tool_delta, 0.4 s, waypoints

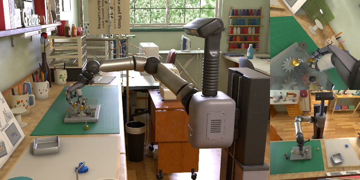R -297 421 1462, 1 100 0, -100 1 -6, 9, tips 12 27 104, 20 49 105, 5 48 105, -8 34 49. Base. Camera 496, 0 23 97, 100 0 0

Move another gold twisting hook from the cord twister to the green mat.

R520501460500500500491t502515495i498492497m500494497r500500499 B501500500
